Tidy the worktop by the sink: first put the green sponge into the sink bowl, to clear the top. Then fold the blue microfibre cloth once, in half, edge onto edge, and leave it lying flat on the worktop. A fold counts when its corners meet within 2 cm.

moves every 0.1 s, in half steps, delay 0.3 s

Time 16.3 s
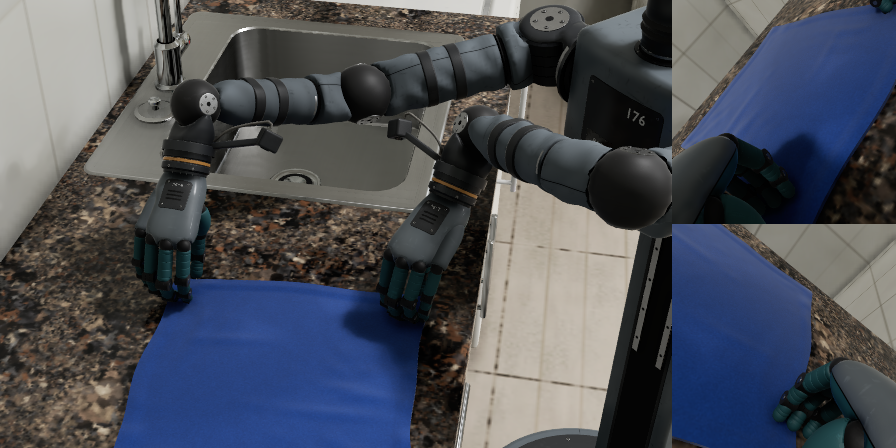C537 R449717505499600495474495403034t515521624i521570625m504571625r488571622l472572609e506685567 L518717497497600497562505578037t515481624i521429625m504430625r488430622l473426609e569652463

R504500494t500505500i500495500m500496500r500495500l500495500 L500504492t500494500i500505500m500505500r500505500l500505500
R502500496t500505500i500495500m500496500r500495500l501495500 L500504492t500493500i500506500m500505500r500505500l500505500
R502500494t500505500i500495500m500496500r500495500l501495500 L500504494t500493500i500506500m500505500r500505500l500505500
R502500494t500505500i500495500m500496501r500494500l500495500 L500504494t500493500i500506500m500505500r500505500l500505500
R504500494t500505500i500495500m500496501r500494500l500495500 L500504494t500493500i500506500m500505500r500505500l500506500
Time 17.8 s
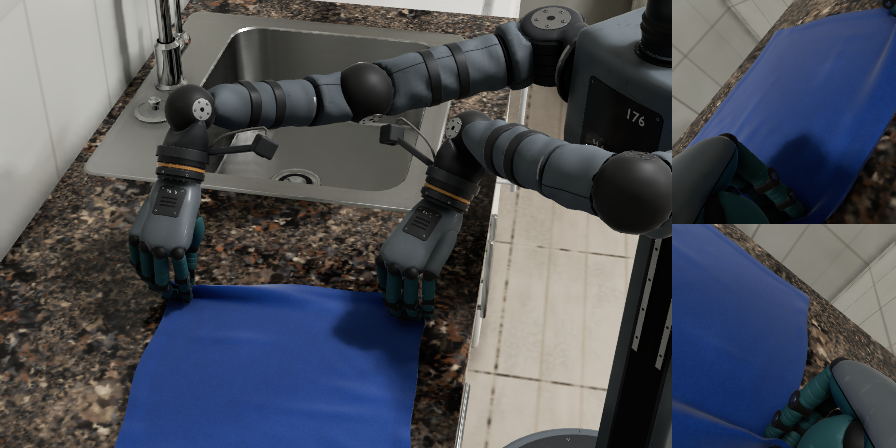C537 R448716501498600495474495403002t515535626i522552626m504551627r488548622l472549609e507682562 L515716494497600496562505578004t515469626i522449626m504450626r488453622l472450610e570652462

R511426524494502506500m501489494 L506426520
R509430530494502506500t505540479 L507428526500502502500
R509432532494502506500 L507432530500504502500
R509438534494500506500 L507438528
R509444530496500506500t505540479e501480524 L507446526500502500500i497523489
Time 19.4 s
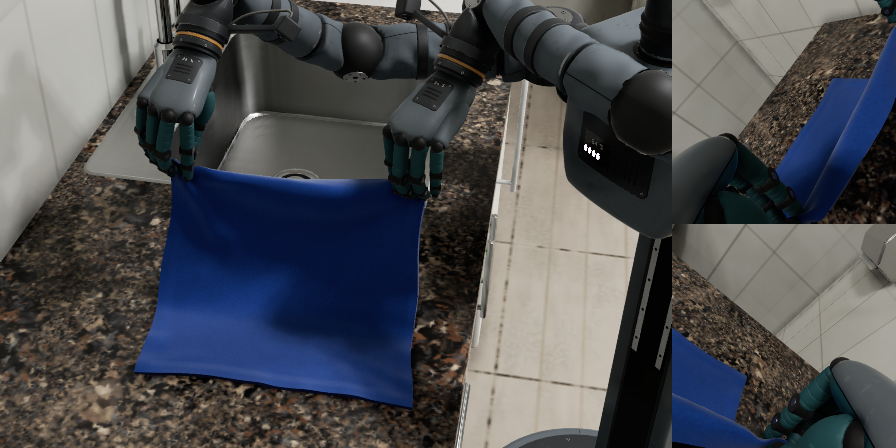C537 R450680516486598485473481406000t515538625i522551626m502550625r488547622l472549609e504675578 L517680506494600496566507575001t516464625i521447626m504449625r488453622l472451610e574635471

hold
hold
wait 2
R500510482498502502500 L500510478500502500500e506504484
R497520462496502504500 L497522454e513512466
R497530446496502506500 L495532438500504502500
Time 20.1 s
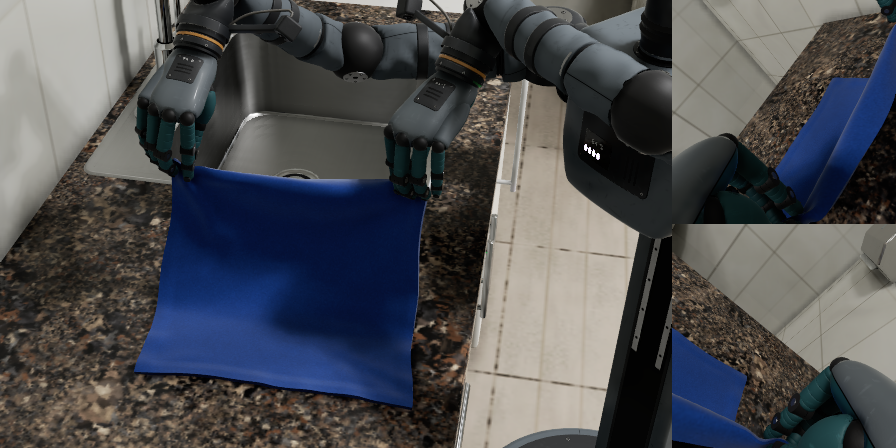C537 R450680516486598485473481406000t515538625i522551626m502550625r488547622l472549609e504675578 L517680507493600496566507575001t516464625i521447626m504449625r488453622l472451610e574635471

R495534442496504506500 L492534432500506502500
R495536444496504506500 L495536434500504502500
R495538444496504506500 L495538434500504502500
R495540444494506506500 L495540434498504502500
R497542446494506506500 L495542436498504502500
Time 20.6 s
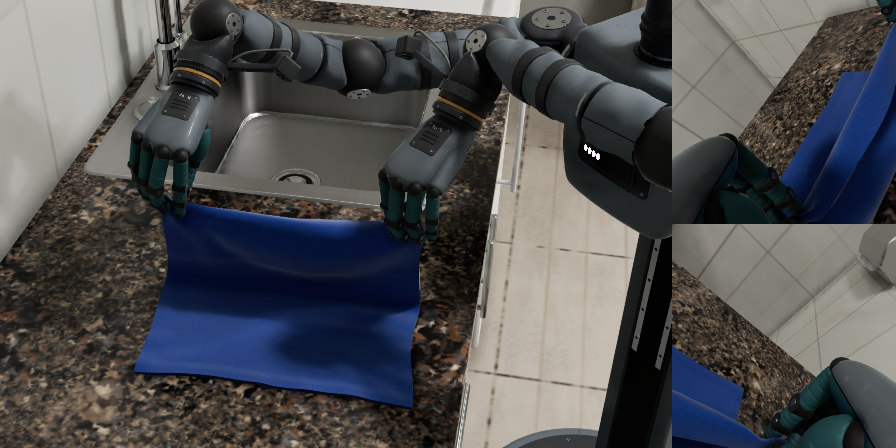C537 R448687504482597482471477407000t515538625i522551626m502550625r488547622l472549609e505678573 L515688492493600496569508572001t516464625i521447626m504449625r488453622l472451610e578639461

R497546448496504506500 L495544440500506502500
R495550450496504506500m503489494 L495548442e521532468
R497552456496504508500 L495550446500504502500e517530474
R497552464496504508500 L497548454500504502500e513530478
R499540474496504504500 L499540466
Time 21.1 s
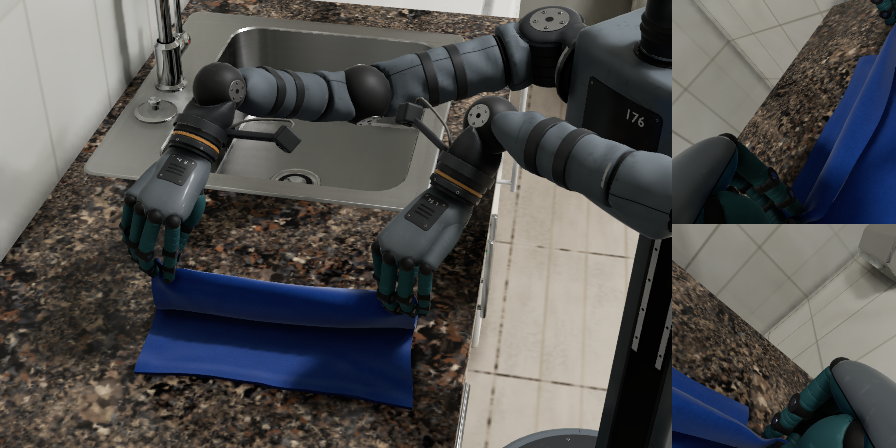C537 R446700488477595479468472409000t515538625i522551626m502550626r488547622l472549609e506684565 L512700475491600496572509569001t516464625i521447626m504449625r488453622l472451610e585648449

R502526484496502502500 L500528478500502500500
R502512494 L500516490
L502504498
R504498502
hold
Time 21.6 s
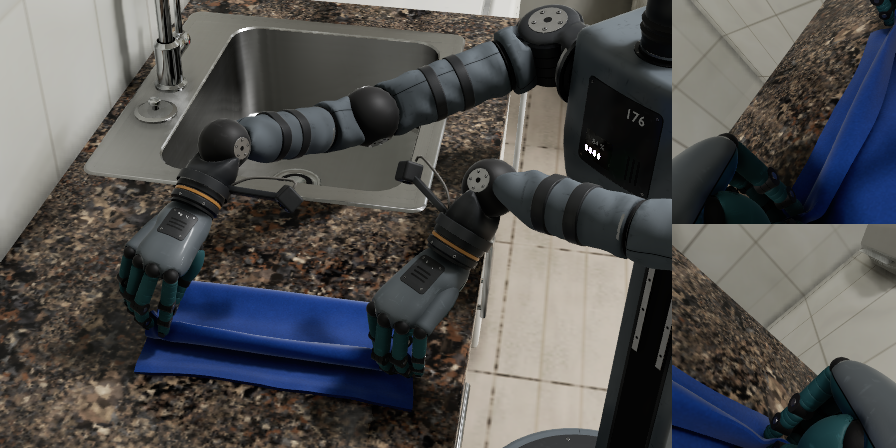C537 R444711480472593477467468411000t515538625i522551626m501550625r488547622l472549609e509689559 L511711465491600497574509567000t516464625i521447626m504449625r488453622l472451610e589654444

R504498502
hold
L502498502
R502496504 L500498502
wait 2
R504500502
hold
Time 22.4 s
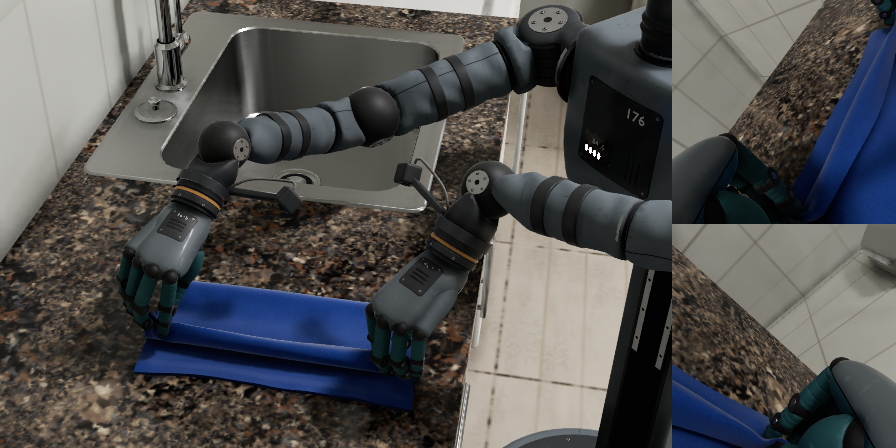C537 R444711480472593477467468411000t515538625i522551626m501550626r488547622l472549609e509689559 L511711465490599496574509567000t516464625i521447626m504449625r488453622l472451610e589655444

Rt505535483i497481491m503493496r499503500l499503501 Lt503467484i498519492m501507496r499497500l499497500
Rt502512494i499501499m502506499r498513502l497513502 Lt501489495i500498500m500492500r499486502l497487502
Rt500482500i500523501m502525500r498531502l498526501 Lt499516500i500479500m500480500r499468502l498474501
Rt500473500i500529499m500528501r499528500l501527500 Lt499526500i499475499m501476500r500471500l500472500
Rt500468500i499527498m501522500r501518498l502519499 Lt499531500i499477498m501481499r501480498l502481499
Rt500484499i499513498m501512499r502508498l501511499 Lt500516499i500487498m500486499r501492498l501489498
Rt500495499i499503499m501504499r502505499l502506499 Lt500504500m500493500r501496499l502494499
Rt500501500i500499500 Li500499500
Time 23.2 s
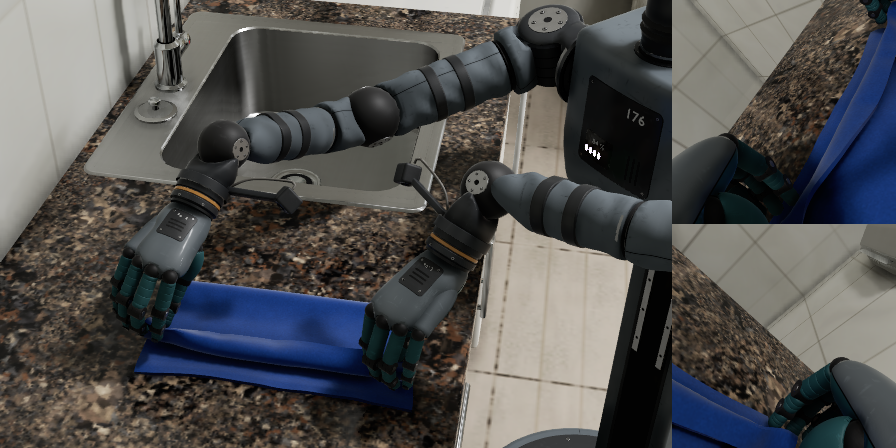C537 R444711480472593477467468411029t515527625i522570627m503571626r485573624l470572611e509689559 L511711465491599496574509567027t515474625i521431627m504431626r486426624l470427611e588655444

hold
hold
R504490502 L504490500
R504472502 L504474502
R506450504 L504452502
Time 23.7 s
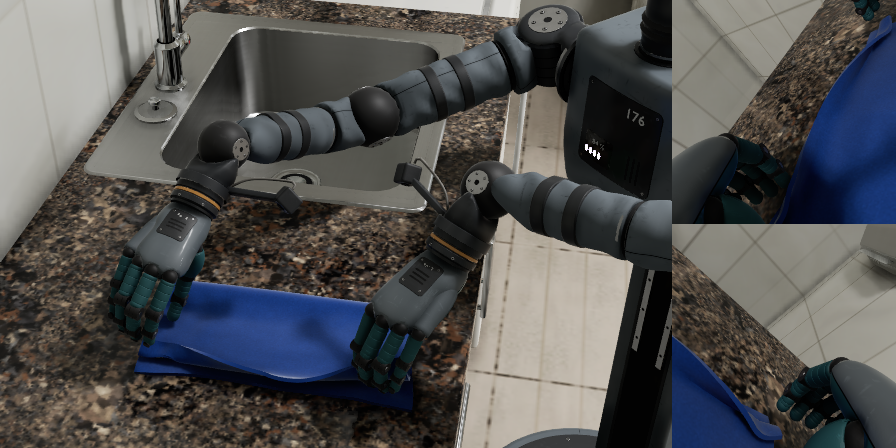C537 R444711480472593477467468411056t515511624i521582625m504582625r488582622l473584610e509689559 L511711465491599496574509567055t515488625i521418625m504418625r488417622l472415609e588655444

R510430508 L508430500
R516418518 L522418498
R525414529 L538416495e536462499
R533422539 L550424493
R537434545 L556436491
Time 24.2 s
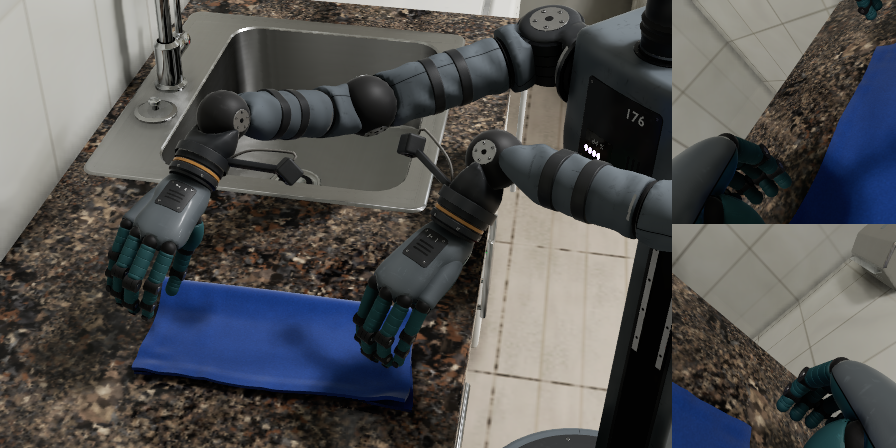C537 R445699481472593477467468411055t515512624i521582625m504582625r488582622l473584610e508685559 L512699465490599497574509567055t515488625i521419625m504418625r488417622l472415609e590651444

R535448543 L554450491
R531462537 L548460493500500500500
R521476526 L532474495
R510490512 L514488498
R504498502500500500500 L504498500
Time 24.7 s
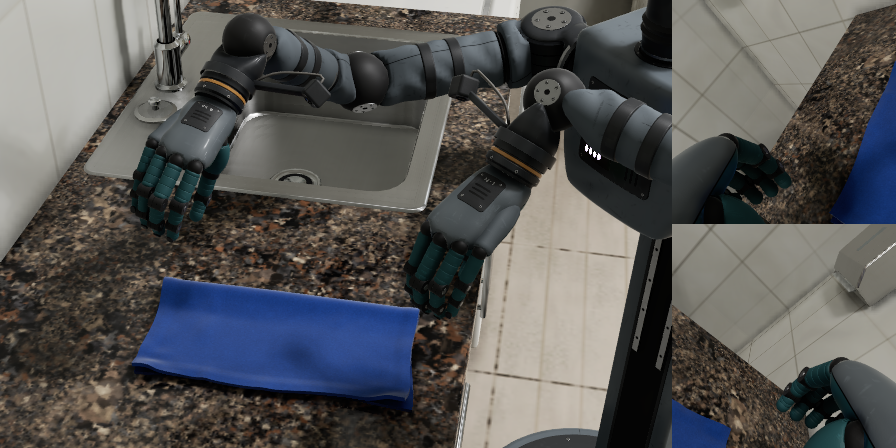C537 R453680492472593476467468411055t515512624i521582625m504582625r488582622l473584610e505681568 L525681462490599496574510567055t515488625i521419625m504418625r488417622l472415609e603643442

hold
L502500502
R504498502
hold
hold
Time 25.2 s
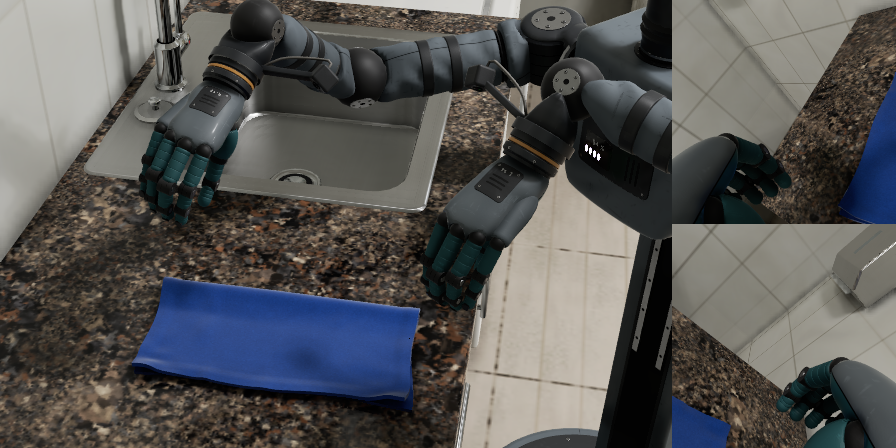C537 R455678494472593477467468411055t515512624i521582625m504582625r488582622l473584610e505680571 L528678462490599496574510567055t515488625i521419625m504418625r488417622l472415609e606643442

hold
hold
hold
hold
hold
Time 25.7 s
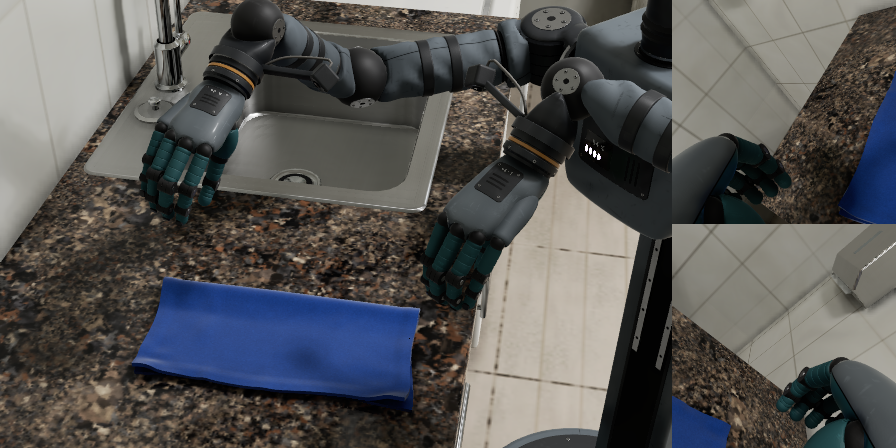C537 R455678494472593477467468411055t515512624i521582625m504582625r488582622l473584610e505680571 L528678462490599496574510567055t515488625i521419625m504418625r488417622l472415609e606642442

hold
hold
hold
hold
hold
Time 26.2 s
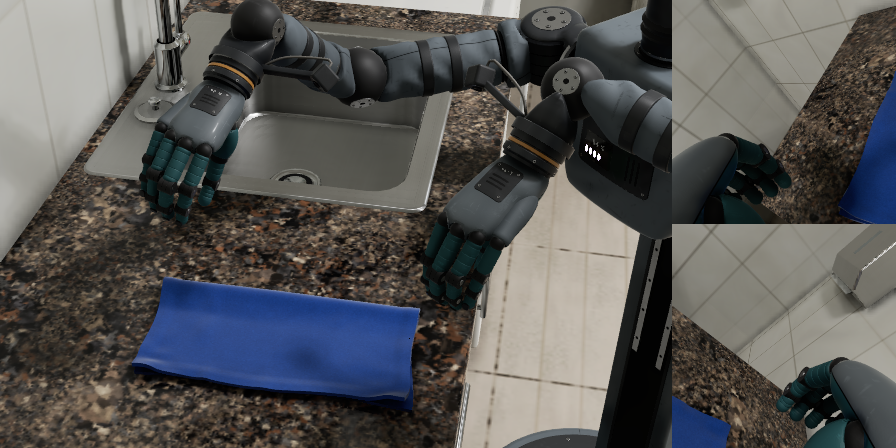C537 R455678494472593477467468411055t515512624i521582625m504582625r488582622l473584610e505680571 L528678462490599496574510567055t515488625i521419625m504418625r488417622l472415609e606642442

done
